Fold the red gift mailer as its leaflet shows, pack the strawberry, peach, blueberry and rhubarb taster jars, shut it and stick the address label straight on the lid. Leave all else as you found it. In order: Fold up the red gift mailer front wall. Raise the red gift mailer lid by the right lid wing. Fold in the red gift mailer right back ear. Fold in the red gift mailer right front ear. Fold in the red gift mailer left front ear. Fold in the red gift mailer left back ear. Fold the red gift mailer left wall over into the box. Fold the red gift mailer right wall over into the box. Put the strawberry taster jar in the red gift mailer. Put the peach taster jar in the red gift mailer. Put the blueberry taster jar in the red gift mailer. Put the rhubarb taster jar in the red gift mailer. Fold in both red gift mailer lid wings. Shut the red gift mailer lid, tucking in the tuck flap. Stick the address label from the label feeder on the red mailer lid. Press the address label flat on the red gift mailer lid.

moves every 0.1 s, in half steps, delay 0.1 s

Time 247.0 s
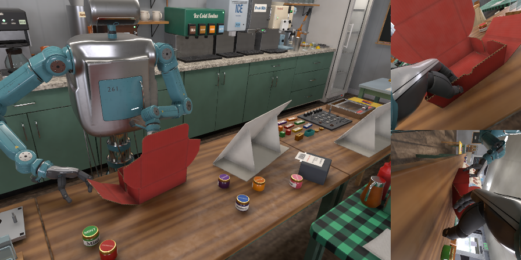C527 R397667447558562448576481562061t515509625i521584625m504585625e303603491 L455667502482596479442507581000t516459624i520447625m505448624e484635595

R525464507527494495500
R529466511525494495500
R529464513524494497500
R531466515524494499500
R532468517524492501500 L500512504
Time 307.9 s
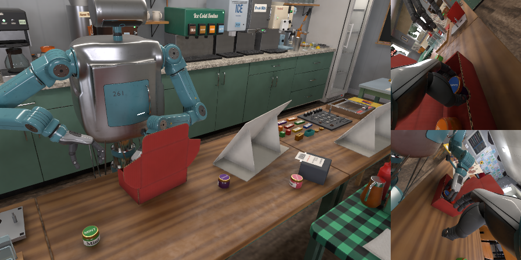C527 R406639456518598492591487539063t515508625i521585626m504586626e312601475 L448669480505599488554507584042t515482624i521425625m504426625e502630562

L500512500
hold
hold
Lt501485497i500511498m500505498
Lt500501500i500501500m500501500
Li500499500m500499500
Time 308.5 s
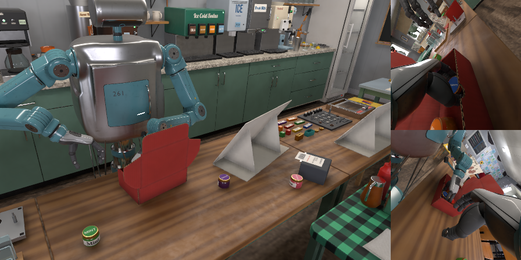C527 R406639456518598492591487539063t515508625i521585626m504586626e312601475 L448671480505599488554507584042t515483624i521425625m504426625e502631563

Lt500501500i500498500m500498500
Lt500501500i500498500m500498500
Lt500502500i500497500m500497500
Lt500508500i500492500m500492500
Li500492500m500492500
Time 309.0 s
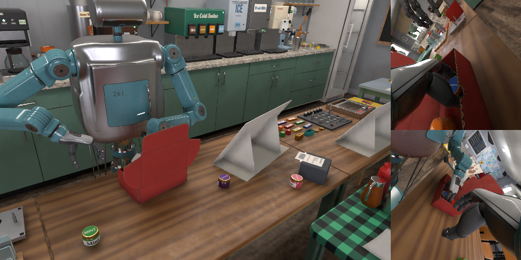C527 R406639456518598492591487539063t515508625i521585626m504586626e312601475 L448671480505599488554507584050t515486624i521421625m504422625e502631563

Li500495500
Lt501501500
hold
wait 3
L500474500
L500446500
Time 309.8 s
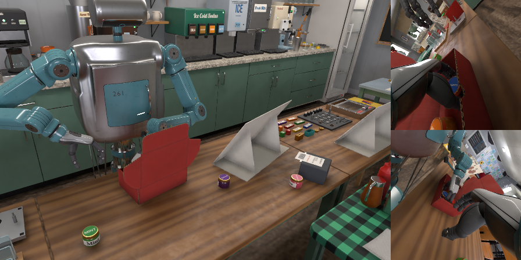C527 R406639456518598492591487539063t515508625i521585626m504586626e312601475 L448671480505599488554507584062t515492624i521414625m504415625e502631563

L500430500
L500428502
L500428500e513484469
L500434500
L500460500
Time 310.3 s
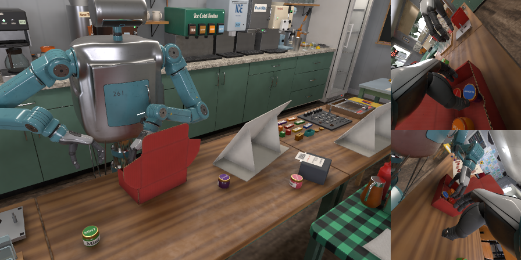C527 R406639456518598492591487539063t515508625i521585626m504586626e312601475 L448653480505599488554508584062t515492624i521414625m504415625e504628558

L498486500
L498498500
hold
hold
R502498502 L500496498
R502486502e500486498 L502484498e498486500
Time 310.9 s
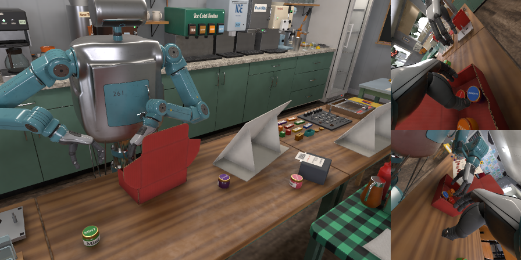C527 R406639456518598492591487539063t515508625i521585626m504586626e312601475 L448649480505599488554507584062t515492624i521414625m504415625e505627556

R500470502e498468500 L502468498e494470503
R500456500500500498500e498456500 L500454500e491458505
R500448500e498452498 L500446502e494454501
R500448500e498452496 L500448500e496454502
R500454500e500454498 L500456500e496454504
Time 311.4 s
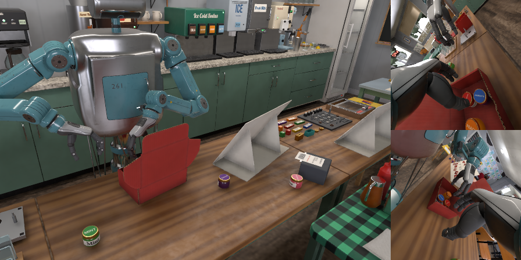C527 R407629457519598492591486539063t515508625i521585626m504586626e312593475 L448639480505599488554508584062t515492624i521414625m504415625e504619556

R500456500e500456500 L500458500e496454504
R500458500e500456500 L500458500e496454504
R500458500e500456498 L500456500e496456504
R500460500e500458500 L500460500e495458506
R500460500e500458500 L500460500e496456504
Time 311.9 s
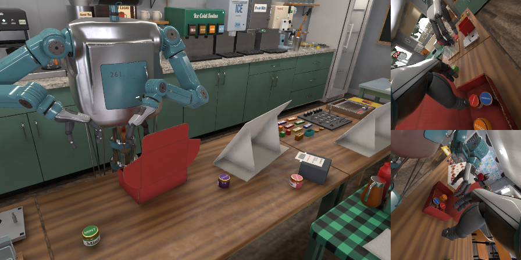C527 R407617457519598492591486539063t515508625i521585626m504586626e311581475 L448627480505599488554507584062t515492624i521414625m504415625e503608557

R500460500e500454498 L500460500e498456504
R500464500e500456498 L500464500e495458506
R500476500e502462500 L500478500e495464510
hold
hold
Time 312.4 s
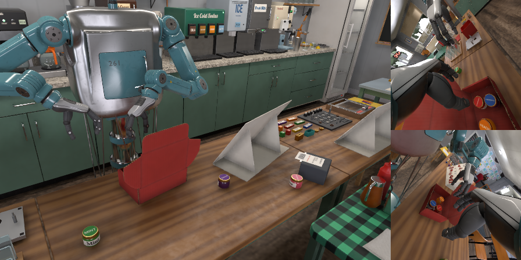C527 R407609457518598492591486539063t515508625i521585626m504586626e311570475 L448619480505599488554507584062t515492624i521414625m504415625e502597558

hold
R500498498
hold
L500498500
B499502497
B496507490
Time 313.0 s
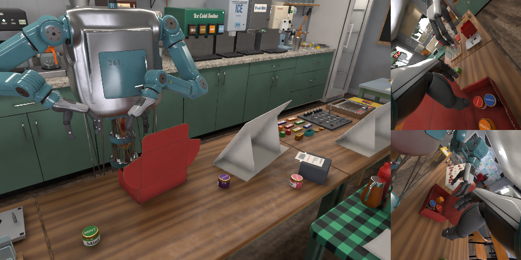C527 R407609456519598492591486539063t515508625i521585626m504586626e311569475 L448619480505599488554508584062t515492624i521414625m504415625e502596559

B493514480
R500498504500500502500 B489520470
R502498504 B486527461
B484533453
B482538446
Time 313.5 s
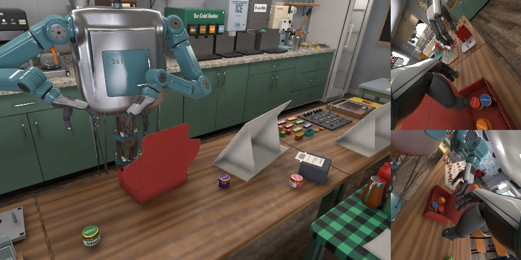C527 R403609465517598491594487531063t515508625i521585626m504586626e310569492 L446619485504599488561507579062t515492624i521414625m504415625e507596559

B480542439
B478546433
B477550428
B476553425
B476555422
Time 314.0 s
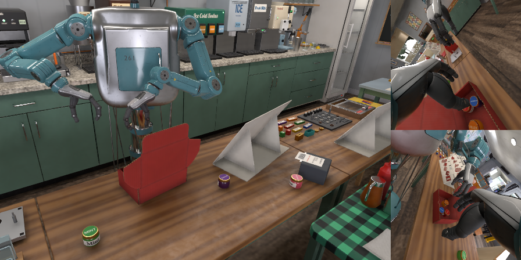C527 R397609492515598487599486508063t515508625i521585626m504586626e313569539 L443619501501599487578507563062t515492624i521414625m504415625e520596558

B475557420
B475557419
B475556420
B475554422
B476552425
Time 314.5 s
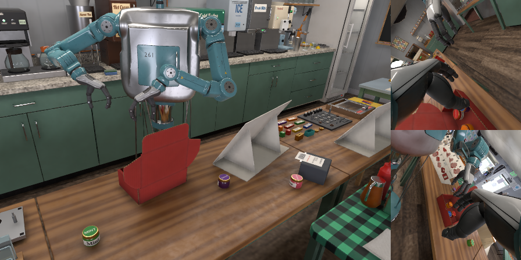C527 R399609525510598483597486478063t515508625i521585626m504586626e333569596 L446619520497599488593507536062t515492624i521414625m504415625e536596551

B477550428
B479547433
B481542440
B483537447
B484531454
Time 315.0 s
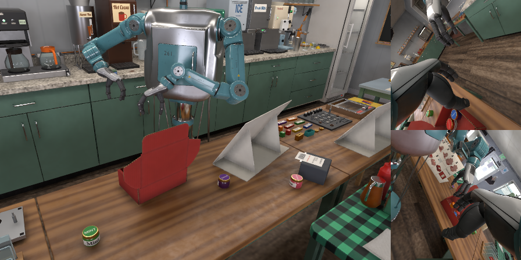C527 R409609553505598481588487454063t515508625i521585626m504586626e363569638 L453619535494599489599508511062t515492624i521414625m504415625e548596542

B487525463
B490519472
B493513481
B497507490
hold
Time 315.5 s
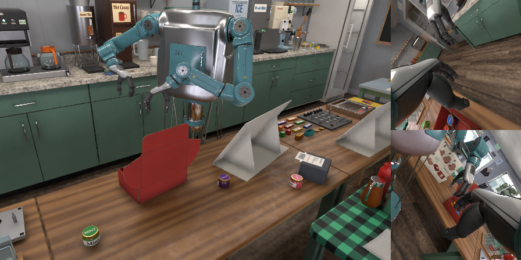C527 R417609565502598480581487443063t515508625i521585626m504586626e382569656 L458619542492599490600508498062t515492624i521414625m504415625e553596537

hold
hold
hold
hold
Le502490484
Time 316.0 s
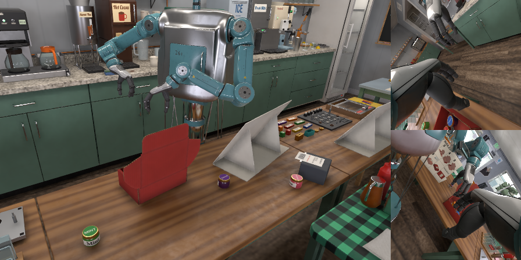C527 R416609565502598481580487442063t515508625i521585626m504586626e383569656 L458619542492599490600507498062t515492624i521414625m504415625e553596536

Le504472462
Le505460448
Le504454446
L500500500e499452450
Le499454456
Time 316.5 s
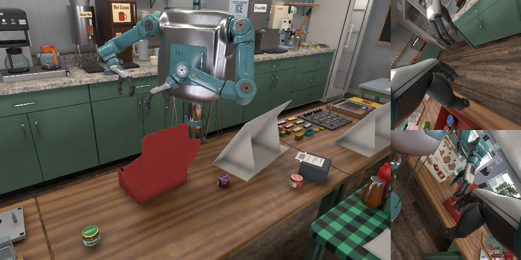C527 R417609565502598481580487442063t515508625i521585626m504586626e383569656 L458619542492599490600507498062t515492624i521414625m504415625e554589527

L500500500
hold
hold
L506498497500498500500
L532486479502486498500e531488491
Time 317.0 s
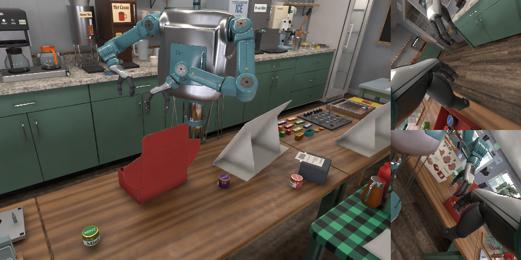C527 R417609565502598481580487442063t515508625i521585626m504586626e383569656 L458619542492599490600508497062t515492624i521414625m504415625e553583522

L563470458504474498500
L576462446504468496500
L576464446504466496500
L574464443504466496500
L574466443505466494500
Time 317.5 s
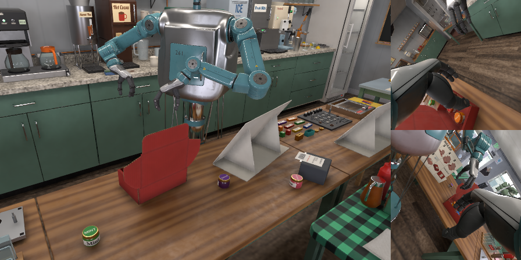C527 R417609565502598481580487442063t515508625i521585626m504586626e383569656 L473612532496600492598506519062t515492624i521414625m504415625e567579520

L576466442505466494500
L578466444504466496500m500499500
L580466444502466496500
L580472444504466496500t500501500i500499500m500498500
L582482444504466496500m500499500
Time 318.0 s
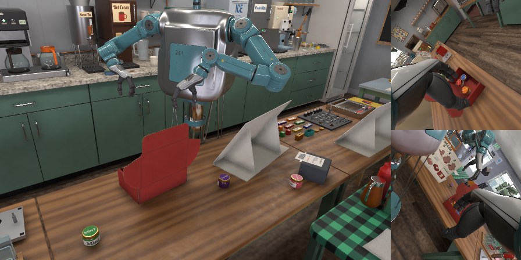C527 R417609565502598481580487442063t515508625i521585626m504586626e383569656 L493603517501600495588502548062t515492624i521414625m504414625e585570520

L584492444504466498500t500502500i500498500m500499500
L584494444504468498500m500499500e572444528
L584492444506466499500t500502500m500498500
L584492444506466499500
L584492444504466498500t500502500i500498500m500498500
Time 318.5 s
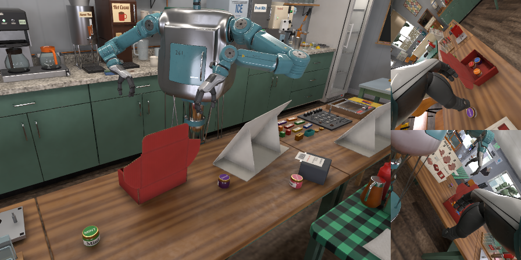C527 R417609565502598481580487442063t515508625i521585626m504586626e383569656 L514600503503600500569498572066t515494624i521412625m504412625e603556526

L584492442504466498500
L584492444504466500500
L586502449504468500500t500501500
L589512455504468498500t500502500i500499500m500499500
L592524465502468498500
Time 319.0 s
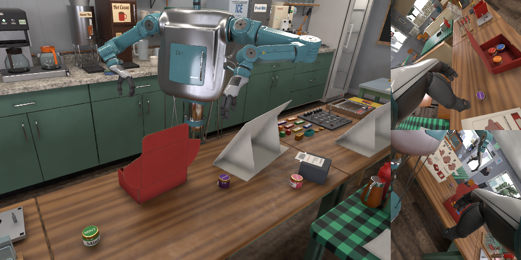C527 R417609565502598481580487442063t515508625i521585626m504586626e383569656 L536599489502600506545494589070t515496624i521411625m504411625e614543535

L593530476502470500500i500498500m500498500
L593534480502470500500
L592536482502470498500t500501500m500498500
L592536482502470498500
L592536482502470498500t500502500i500499500
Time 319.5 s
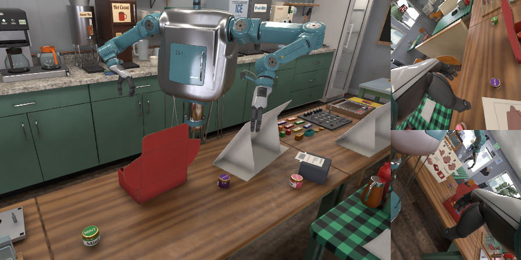C527 R417609566502598481580487442063t515508625i521585626m504586626e383569656 L560606482501600509518491598073t515497624i522409625m504409625e620531543

L594540484502472500500
L594548490500474500500t500501500
L588558501500476498500
L581566511500480498500
L575568516500482500500
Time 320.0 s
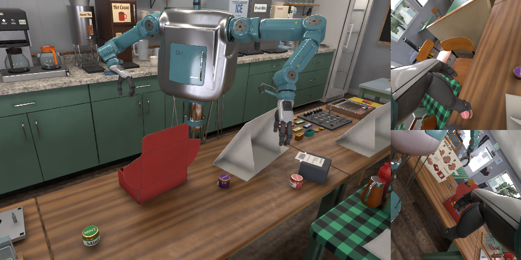C527 R417609565502598481580487442063t515508625i521585626m504586626e383569656 L584618479499599510494490599076t515499624i522408625m504408625e621527545

L573566516500484500500
L573566514500484500500
L571562513500484498500
L545540509
L516514504498496500500
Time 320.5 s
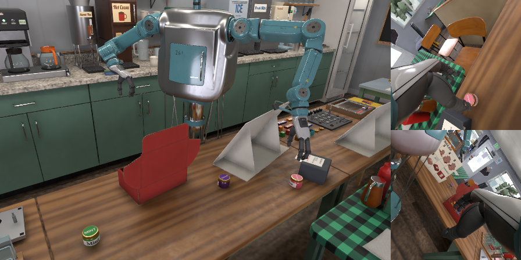C527 R417609565502598481580487442063t515508625i521585626m504586626e383569656 L603635482497599510479489597076t515499624i522408625m504408625e621531545

hold
hold
L500500500
hold
L506520501500498500500
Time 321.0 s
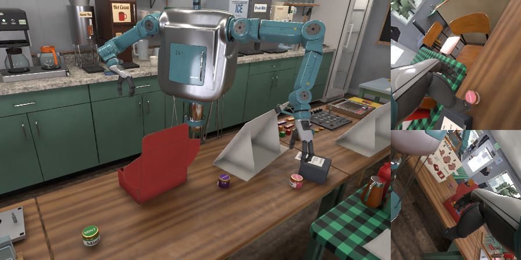C527 R417609565502598481580487442063t515508625i521585626m504586626e383569656 L606637483497599510477490597076t515499624i522408625m504408625e621531545

L516554500500496500500
L522582500500494500500
L522592502500492500500
L518592502
L514592503500498498500
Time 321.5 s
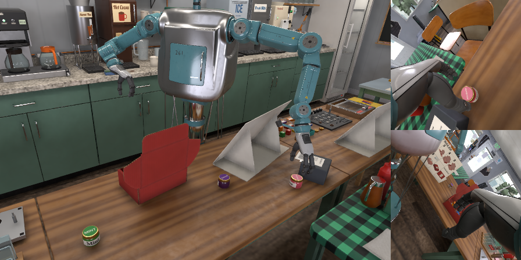C527 R417609565502598481580487442063t515508625i521585626m504586626e383569656 L610654483496599510473490596076t515499624i522408625m504408625e619542542

L510582501
L504564500
L502542500
L500526502
L500514500
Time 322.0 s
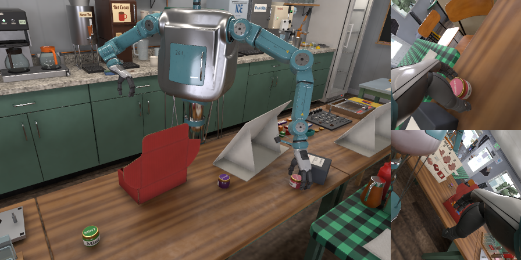C527 R417609565502598481580487442063t515508625i521585626m504586626e383569656 L612671483497599510472490596076t515499624i522408625m504408625e613559540

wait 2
L500500500
hold
Lt500497500i500503500m500503500
Lt500495500i500505500m500505500
Lt500495500i500505500m500505500
Lt500495500i500505500m500505500
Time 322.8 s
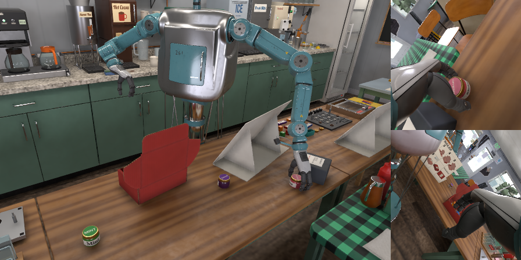C527 R417609565502598481580487442063t515508625i521585626m504586626e383569656 L612672483497599510472490596071t515497624i522411625m504411625e612561540

Lt500495500i500505500m500505500
Lt500495500i500505500m500505500
Lt500496500i500505500m500505500
Lt500496500i500505500m500505500
Lt500496500i500505500m500505500
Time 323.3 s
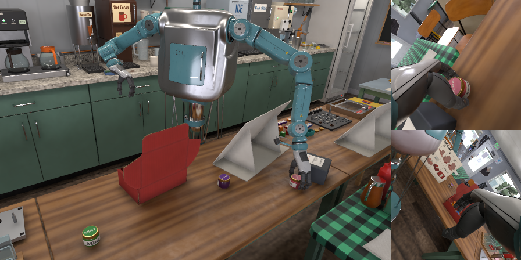C527 R417609565502598481580487442063t515508625i521585626m504586626e383569656 L612672483497599510472490596056t515489624i521418625m504418625e612561540

Lt500496500i500505500m500505500
Lt500496500i500505500m500505500
Lt500501500i500505500m500505500
Lt500501500i499500500m500505500
Lt500489499i499506499m500502499
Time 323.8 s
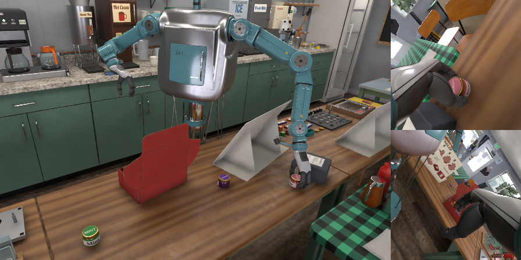C527 R417609565502598481580487442063t515508625i521585626m504586626e383569656 L612672483497599510472490596046t515486624i522425626m504425625e612561540

Lt501475496i499512498m500504499
Lt502467492i500519495m501507497
Lm501509497
Lt503469492i499522494m501512497
L500496500
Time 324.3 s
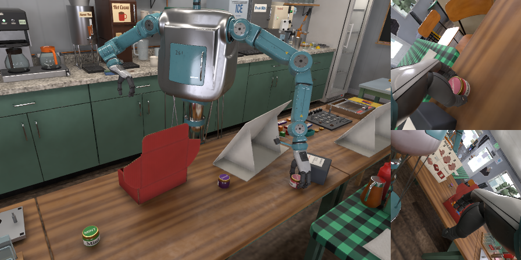C527 R417609565502598481580487442063t515508625i521585626m504586626e383569656 L612672483497599510472490596042t515483624i522426625m504426625e612561540

L500488500
L500464498
L500432498
L492410501
L480402502500504500500
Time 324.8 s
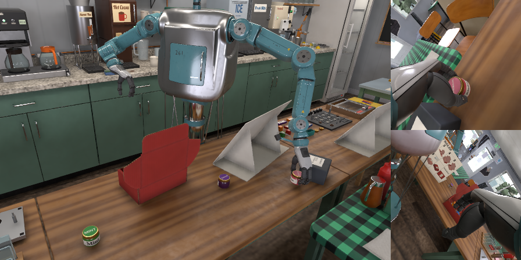C527 R417609565502598481580487442063t515508625i521585626m504586626e383569656 L612665483497600510472490596042t515483624i521426625m504426625e615554540

L472404499
L470406497502506500500
L465410492502508502500
L455418489500510502500
L445426484500512500500
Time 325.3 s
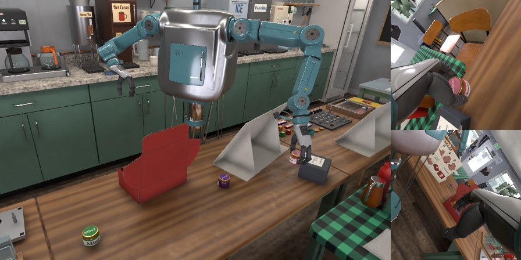C527 R417609565502598481580487442063t515508625i521585626m504586626e383569656 L605640482498599510476490597042t515483624i521426625m504426625e620534543

L436432479500514500500e503484508
L430434477502514500500
L428434478502514502500
L428434478500514500500
L428436476500514500500
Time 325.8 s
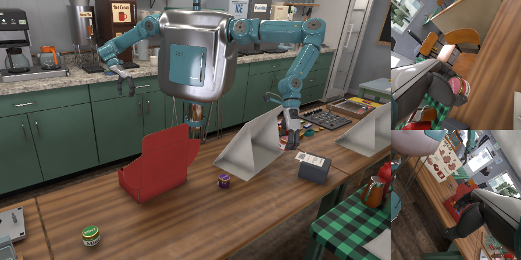C527 R417609565502598481580487442063t515508625i521585626m504586626e383569656 L588622478499599510488490599042t515483624i521426625m504426625e621529545

L423442484500516500500
L418450493500518502500
L415462507500520502500
L412470515500522500500t504469492i499521495
L407474520500524500500
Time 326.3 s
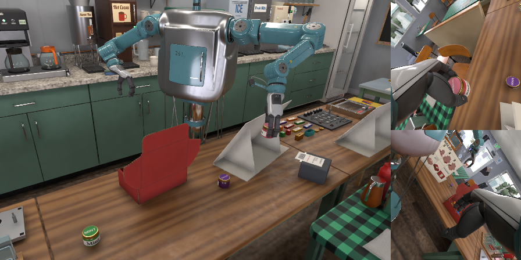C527 R417609565502598481580487442063t515508625i521585626m504586626e383569656 L568608475500599510503490599042t515483624i521426625m504426625e619533542

L405474522500524500500
L405474524500524500500
L407474524500524500500e470538463
L411482527502524500500
L416494533500522500500
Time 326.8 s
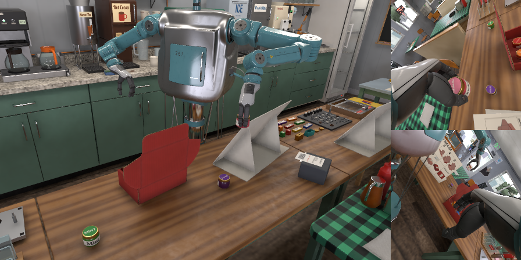C527 R417609565502598481580487442063t515508625i521585626m504586626e383569656 L544602481502599510524490597042t516484624i521426626m504427625e614544534

L423512544500522502500
L426522553500520502500
L428530559502520500500
L427532561502520500500
L429534559500520500500
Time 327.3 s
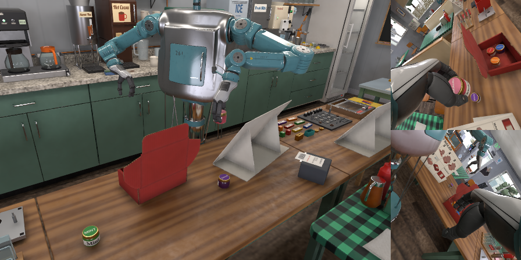C527 R417609565502598481580487442063t515508625i521585626m504586626e383569656 L524605493504599509542490590042t516484624i521426626m504427625e604555526

L429534559500520500500
L429536547500516500500
L427540529500512502500
L423546508500508502500
L422552494500506500500
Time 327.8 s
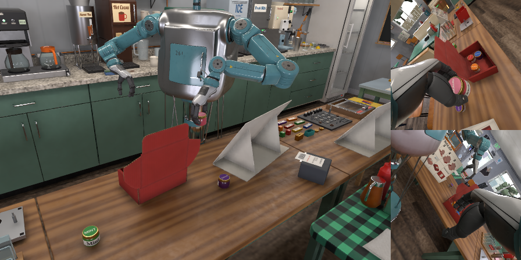C527 R417609566502598481580487442063t515508625i521585626m504586626e383569656 L505614506505599509556490583042t516484624i521426626m504427625e590569522

L421554486500504500500
L423554486
L421554486500502502500e426528498
L421556486
L424560478498502500500
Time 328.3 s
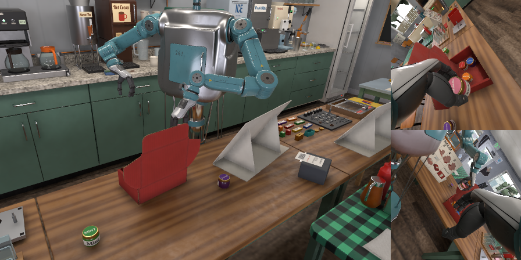C527 R417609565502598481580487442063t515508625i521585626m504586626e383569656 L485629504506599509558489580042t516484624i521426626m504427625e570580521

L431566469
L437568463
L444566462500500502500
L459550470
L480526484
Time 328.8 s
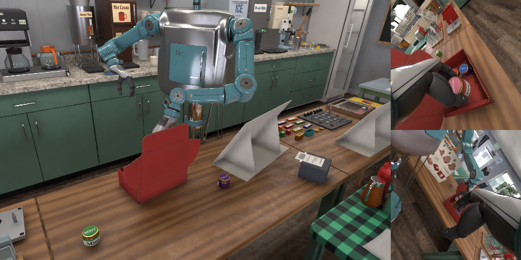C527 R417609565502598481580487442063t515508625i521585626m504586626e383569656 L467646496507599509559489580041t516484624i521426625m504427625e550585523

hold
hold
hold
hold
Lt501469492
L500498498
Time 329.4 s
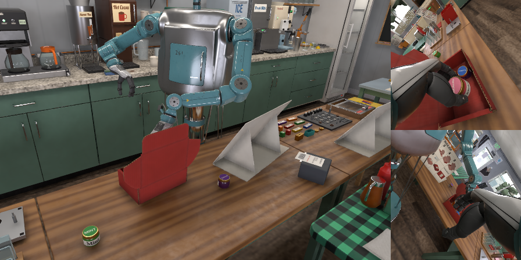C527 R417609565502598481580487442063t515508625i521585626m504586626e383569656 L464649494506599509559489580041t516484624i521426625m504427625e547585524

hold
hold
hold
L502532500
L504564500
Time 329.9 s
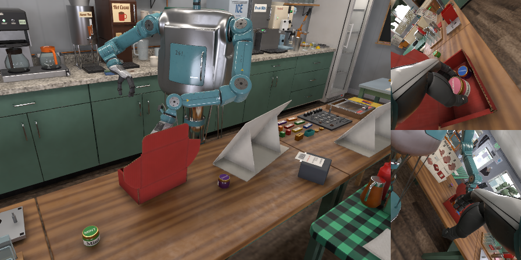C527 R417609565502598481580487442063t515508625i521585626m504586626e383569656 L464649494506599509559490580041t515484624i521426625m504427625e547585524

L504578500e484516518
L502572498
L500562498
L500552502
L498536502
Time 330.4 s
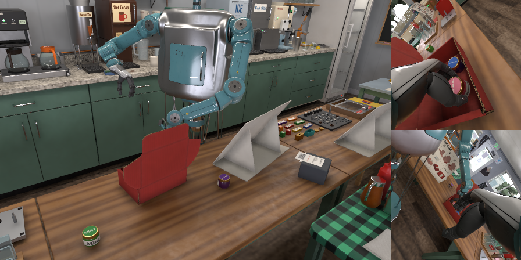C527 R417609565502598481580487442063t515508625i521585626m504586626e383569656 L465667494506599509559489580041t515483624i521427625m504427625e542589529

L500526500
L500512500
hold
L502504500
L502504500500500500500
hold
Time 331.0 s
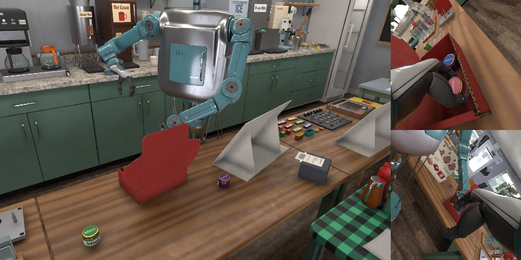C527 R417609566502598481580487442063t515508625i521585626m504586626e383569656 L464672494506599508559490580041t515484624i521427625m504427625e539590531

hold
Lt501484497i500510498m500505498
Lt500501500i500501500m500501500
Li500499500m500499500
Lt500501500i500498500m500498500
Li500497500m500497500
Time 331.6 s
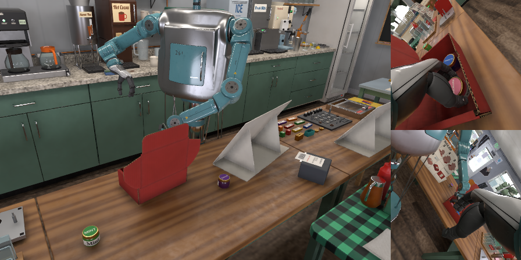C527 R417609565502598481580487442063t515508625i521585626m504586626e383569656 L464672494505600508560490580045t515487625i522426626m504427625e539591531

Lt500501500i500497500m500497500
Lt500506500i499491500m500492500
Lm500491500
Lt500503500
Li500498500
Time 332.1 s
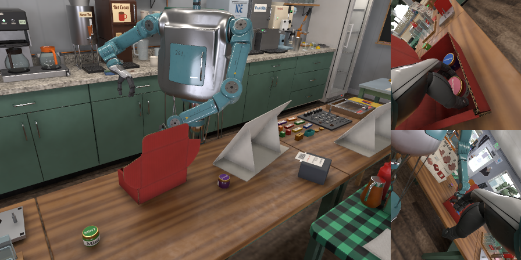C527 R417609565502598481580487442063t515508625i521585626m504586626e383569656 L465672494506599508559490580058t515491625i521417626m504418625e539591531

hold
hold
L500464500
L498430500
L500412498e534476467
